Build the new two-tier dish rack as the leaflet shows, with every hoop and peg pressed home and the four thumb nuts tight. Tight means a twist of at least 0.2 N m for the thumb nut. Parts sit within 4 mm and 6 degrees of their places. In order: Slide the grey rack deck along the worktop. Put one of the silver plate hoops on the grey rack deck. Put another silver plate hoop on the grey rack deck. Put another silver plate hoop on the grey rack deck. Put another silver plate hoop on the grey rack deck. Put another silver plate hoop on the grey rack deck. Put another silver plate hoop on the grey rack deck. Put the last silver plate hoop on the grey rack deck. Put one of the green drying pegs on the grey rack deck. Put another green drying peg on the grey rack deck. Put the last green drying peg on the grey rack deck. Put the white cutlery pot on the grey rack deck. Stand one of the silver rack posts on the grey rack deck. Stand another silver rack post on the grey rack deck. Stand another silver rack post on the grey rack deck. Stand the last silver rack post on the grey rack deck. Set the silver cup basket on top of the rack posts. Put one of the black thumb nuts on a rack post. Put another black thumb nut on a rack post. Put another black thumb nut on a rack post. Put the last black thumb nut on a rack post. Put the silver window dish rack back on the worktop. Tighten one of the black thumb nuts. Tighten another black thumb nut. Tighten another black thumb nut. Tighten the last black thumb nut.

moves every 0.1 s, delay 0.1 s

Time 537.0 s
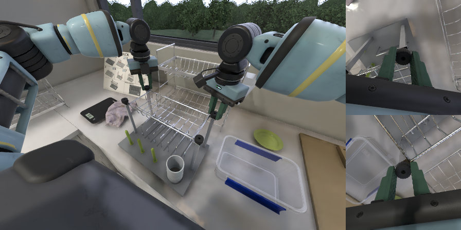C543 R537570324500600500458500591025e586525266 L471570371500600500596500527024e410520323 E526543

R500501500500555500500e499494499 L500501500500555500500e499504501
R500501500500555500500 L500501500500555500500
R500501500500555500500e499494499 L500501500500554500500
R500501500500554500500 L500501500500554500500e500503501
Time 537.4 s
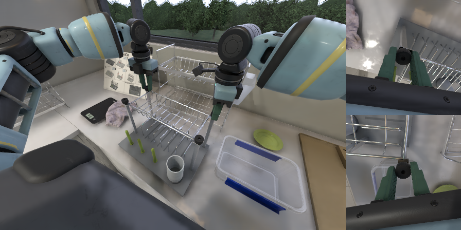C543 R537570324500600500540500592025e586523265 L471570371500600500584500446024e410522323 E526543

R500501500500554500500 L500501500500555500500
R500501500500555500500e498492499 L500501500500555500500
R500501501500555500500 L500501500500555500500
R500501501500555500500e498493498 L500501500500555500500
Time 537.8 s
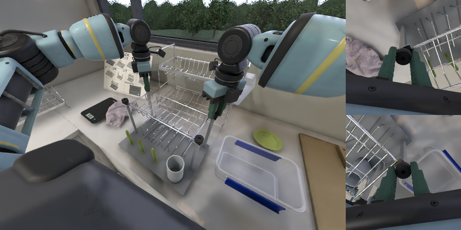C543 R537570324500600500595500532025e586520265 L471571371500600500516500401024e410524324 E526543

R500502500500555500500 L500501500500555500500e499503500
R500502500500553500500 L499501500500553500500
R500502501500545500500e497492498 L500501501500545500500
R500502501500537500500 L500501501500537500500
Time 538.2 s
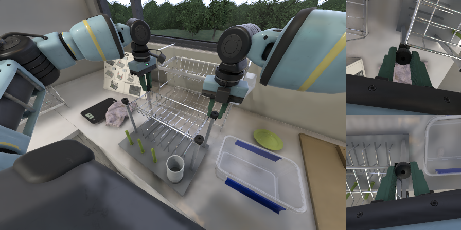C543 R537570324500600500589500454025e585517264 L471570370500600500440500420024e410525324 E526543

R500502500500534500500 L500501501500533500500e500501500
R500502500500533500500 L500501501500532500500
R500502500500533500500 L500501501501533500500
R500502501500534500500e497492497 L500501501500533500500
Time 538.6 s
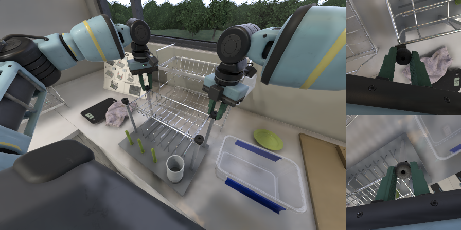C543 R537570324500600500555500416025e584514263 L471570370500600500408500460023e410526325 E526543

R501501501500534500500 L500501501500533500500e499500499
R501501500500532500500 L500501501500532500500
R500501500500524500500 L500501501500525500500
R500501500499516500500 L500502500500518500500
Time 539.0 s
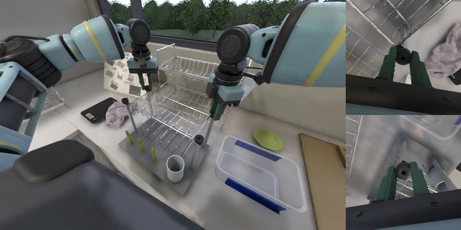C543 R537570324500600500510500400024e583511262 L471570370500600500400500505023e410527325 E526543

R500501500499508500500 L500502500501510500500
R500501500500503500500
L500501500500502500500
hold
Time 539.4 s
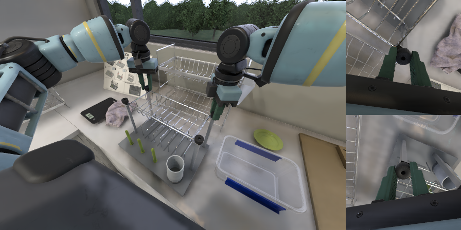C543 R537570324500600500500500400023e582510262 L471570370500600501401500516023e410527325 E526543

R500501500500502500500 L500501500500502500500
R500501500500513500500 L500501500500513500500
R500501500500526500500 L500501500500527500500e500500501
R500501500500525500500 L501501500500527500500
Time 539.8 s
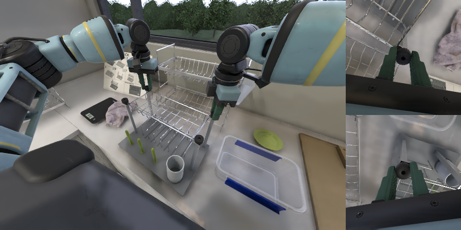C543 R537570324500600500487500401023e582510262 L471570370500600501404500528023e410528325 E526543

R500500500500518500500 L501501500500518500500
R500500500500511500500 L501501500500511500500
hold
hold
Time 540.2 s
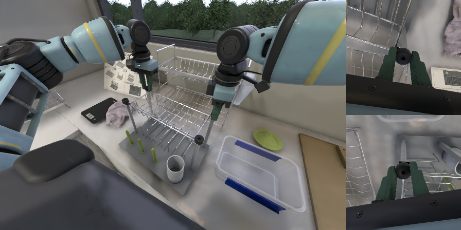C543 R537571324500600500466500406023e582509262 L471571371500600501413500549024e410528325 E526543

hold
R500500500500501500514
R500500500500501500510
hold
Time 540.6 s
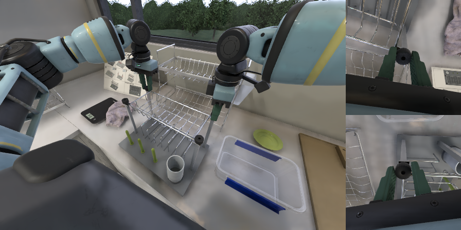C543 R537571324500600500466500406034e581509262 L471571371500600501413500549024e410528325 E526543

R501500500500501500500
R501500500500491500500
R500500500500473500500e502504501
R500500500500460500500
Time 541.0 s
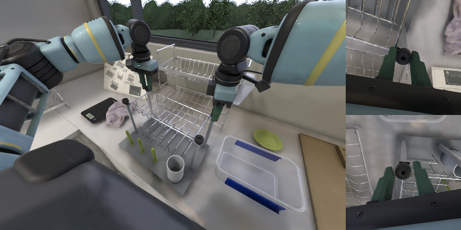C543 R537570324500600500476500403033e582509262 L471571371500600501413500549024e410528325 E526543

R500500501500456500500
R500500501500463500500e502506502
R501500501500475500500
R501499500500486500467
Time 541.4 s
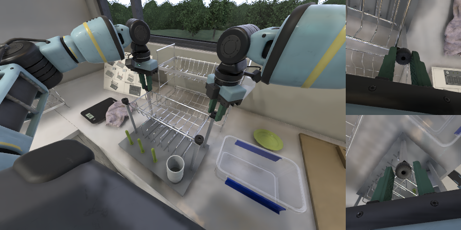C543 R537570324500600500534500406033e583512262 L471570370500600501413500549024e410528325 E526543

hold
hold
hold
hold
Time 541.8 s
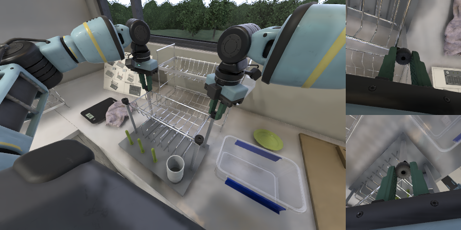C543 R537570324500600500542500409023e583513263 L471570371500600501413500549024e410528325 E526543

hold
hold
hold
R500501501
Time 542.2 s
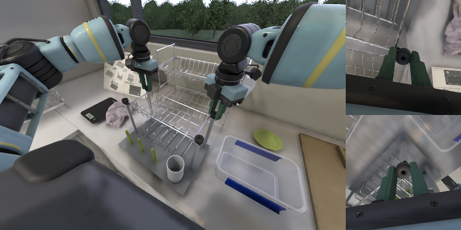C543 R537570324500600500542500409023e584513262 L471570371500600501413500549024e410528325 E526543

hold
hold
R500502501500515500500
R500502501500528500500
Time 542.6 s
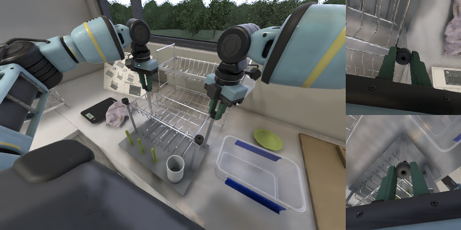C543 R537570324500600500540500408023e583513263 L471570371500600501413500549024e410528325 E526543

R500502501500526500500e497494498
R500502501500517500500
R500502501500509500500
hold
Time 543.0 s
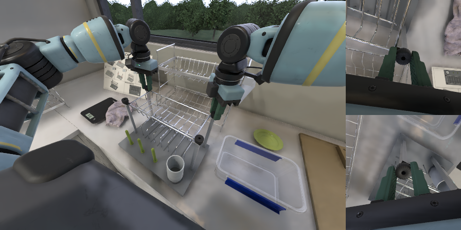C543 R537570324500600499510499401025e582511262 L471570371500600501413500549024e410528325 E526543

hold
R500502501500502500515 L501501500499500500514
R500502501500502500513
hold
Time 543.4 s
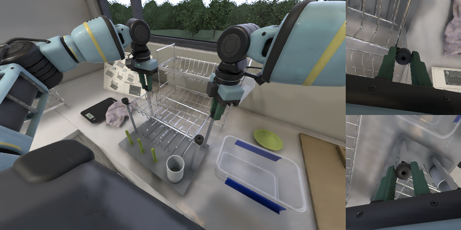C543 R537570324500600499509499400033e582511262 L471570370500600500413500549032e410528325 E526543

hold
R499500499
hold
hold
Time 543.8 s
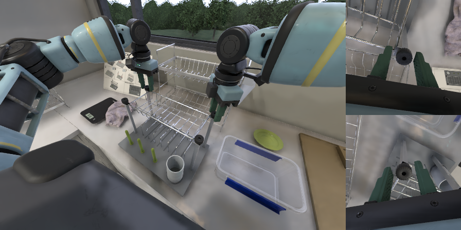C543 R537570324500600499508499400038e582511262 L471570370500600500413500550038e410528325 E526543

hold
L500500500500500500495
hold
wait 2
L500500501500496500500
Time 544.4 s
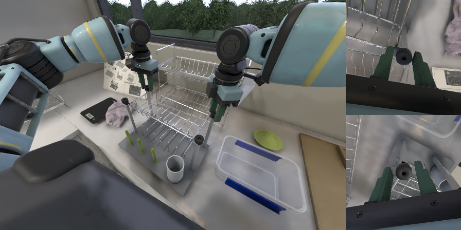C543 R537570324500600499508499400038e582511262 L471570370500600500413500550033e410528325 E526543

L500500501500480500500e499497500
L500500500500464500500
L500500500500458500500e499495499
L499501500500459500500
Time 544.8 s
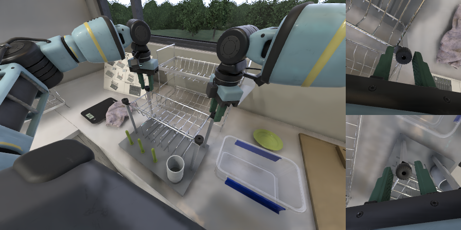C543 R537571324500600500508500400038e582511262 L471571371500600500402500522033e410528325 E526543

L500499500500470500500
L500501500500482500467
L500499500500491500500
hold
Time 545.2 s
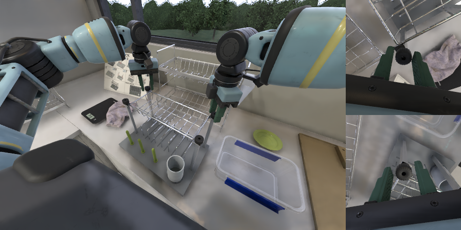C543 R537572325500600499508499400038e582511263 L471571371500600500403500476025e410528325 E526543

hold
hold
hold
L500500500500523500500
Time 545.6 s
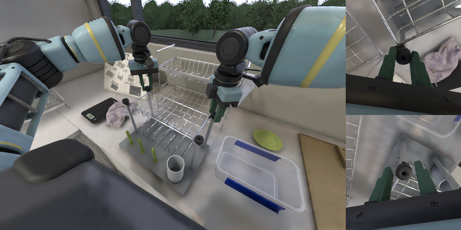C543 R537571325500600499508499400038e582511263 L471571371500600500404500474024e410528325 E526543

L500501500500544500500e499501501
L501501500500540500500
L501501500500525500500
L500501500500512500500
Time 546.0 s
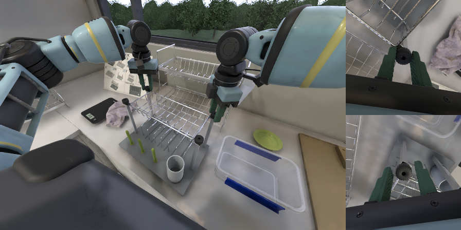C543 R537571325500600499508499400038e582511263 L471571371500600500402500518025e410528325 E526543

hold
hold
L500501500500515500500
L501501500500528500500
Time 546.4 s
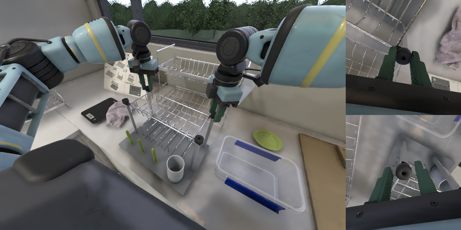C543 R537571325500600499508499400038e582511262 L471571371500600500404500528024e410528325 E526543

L500501500500524500500
L500500500500517500500e498499500
L500500500500509500500
hold
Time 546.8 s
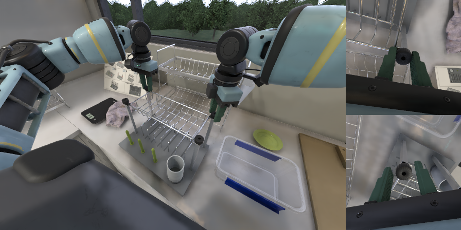C543 R537571324500600499508499400038e582511262 L471571371500600500418500558025e410528325 E526543

hold
hold
L500500500500502500514
hold
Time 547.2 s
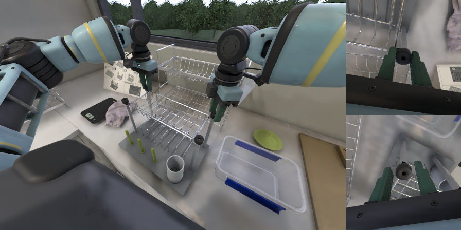C543 R537570324500600499508499400038e582511262 L471571371500600500419500558024e410528325 E526543

hold
hold
hold
hold
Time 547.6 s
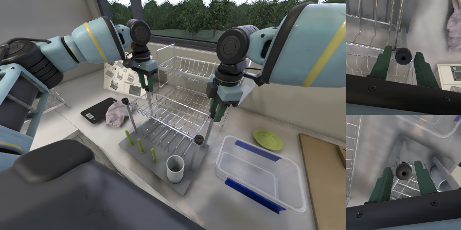C543 R537571324500600499508499400038e582511262 L471571371500600500420500560038e410528325 E526543

hold
hold
hold
hold
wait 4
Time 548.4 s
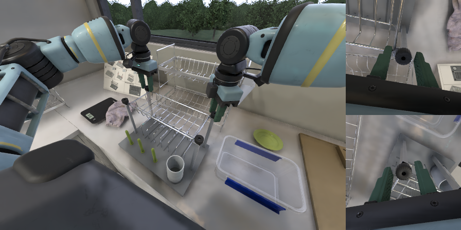C543 R537571324500600499508499400038e582511262 L471571371500600500420500560038e410528325 E526543

hold
R500487500 L500487500
R499475497 L498475499
R497474485 L491472490
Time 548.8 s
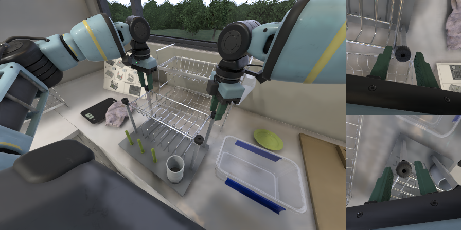C543 R537567324500600499508499400038e582510262 L471567371500600500420500560038e410527325 E526543

R496480471 L481477480e478492488
R494488460 L472487472
R492497455e519484478 L469495467
R492501455e516485479 L468500466
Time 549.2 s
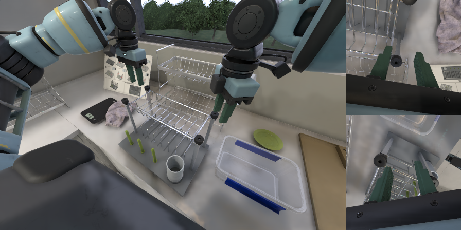C543 R535560310500600500508500400038e587503256 L461559361500600500420500560038e402525320 E526543

R493500457 L468501467
R494499464 L473501473
R496499473 L481500480
R498500485 L490500489
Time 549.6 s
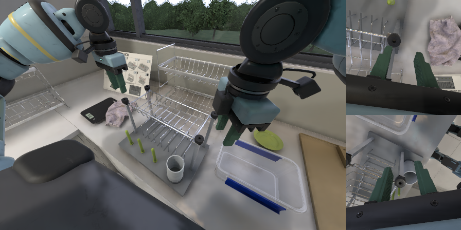C543 R532559293501600500508500400038e593498248 L449559348500600501420500560038e387529312 E526543

hold
hold
hold
hold
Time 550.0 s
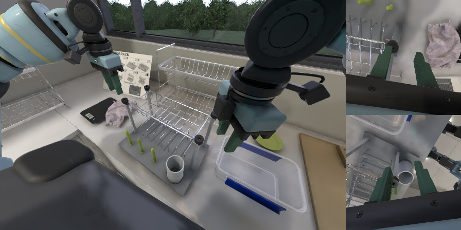C543 R532559290500600499508499400038e594497246 L447559346500600500420500560038e384530310 E526543

hold
hold
R499499500
hold
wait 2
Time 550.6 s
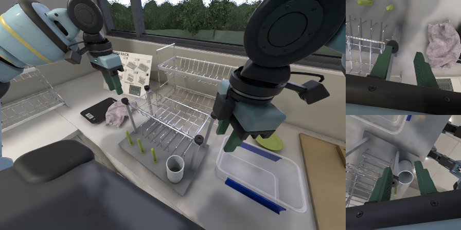C543 R531559290500600499508499400038e594497246 L447559346500600500420500560038e385530310 E526543

hold
hold
hold
hold
hold
